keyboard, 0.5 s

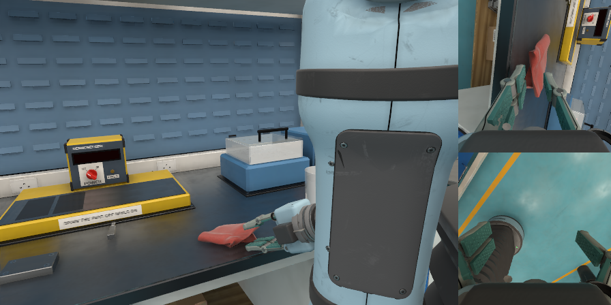R 834 155 411, 0 100 0, 93 0 -37, 120. L 43 302 570, -62 45 64, -32 -89 32, 28. Camera 339, -1 21 98, 100 4 0

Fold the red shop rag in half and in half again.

L> a22 f6 w23 x13
